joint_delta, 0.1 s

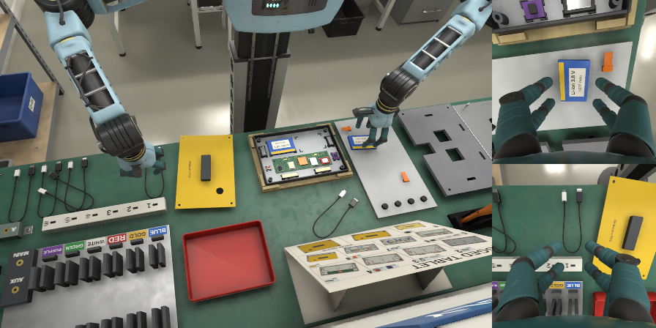R joints 73 80 -95 101 88 -83 -70, 361 -422 941, -25 -1 -97, -2 100 0, 31, tips 19 -24 131, 19 24 131, -19 24 131, -19 -24 131. L joints 80 71 -124 126 -121 59 -123, 311 271 863, 0 0 -100, -99 12 0, 60, tips 19 38 131, 19 -38 131, -19 -38 131, -19 38 131. Torso joints 800. Base. Camera 797 -270 1631, -49 14 -86, 20 98 5

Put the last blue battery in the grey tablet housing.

Rt500500500i500500500m500500500r500500500 L487488496482491484504501t500501500i500500500m500500500r500500500
